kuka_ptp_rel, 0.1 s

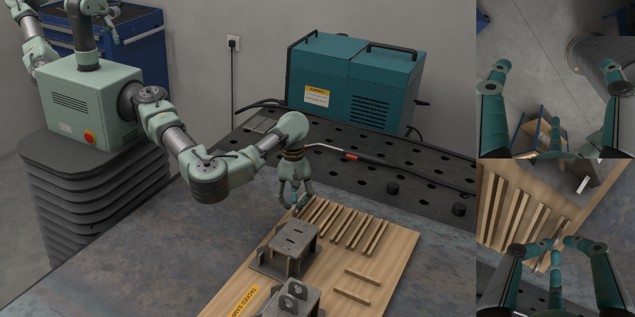R joints 100 124 -91 113 -139 120 37, 127 -643 75, 0 -10 -99, 0 99 -10, 18, tips 0 -15 147, 19 11 147, -12 7 147. L joints 136 56 -97 113 -106 139 -82, 347 289 330, 0 0 -100, 0 -100 0, 142, tips 0 82 147, 71 -41 147, -71 -41 147. Torso joints 327. Base. Camera -881 -1075 911, 72 44 -54, 53 -85 0

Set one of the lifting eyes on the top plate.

R: PTP_REL {A1 0.70, A2 0.01, A3 -0.44, A4 -0.07, A5 -0.56, A6 0.41, A7 -0.34}
R: GRIP(9.3)
R: SET_thumb({thumb_x 0.0, thumb_y 2.2, thumb_z 0.4})
R: SET_index({index_x -2.5, index_y -1.4, index_z -0.1})
R: SET_middle({middle_x 1.1, middle_y -1.5, middle_z 0.3})
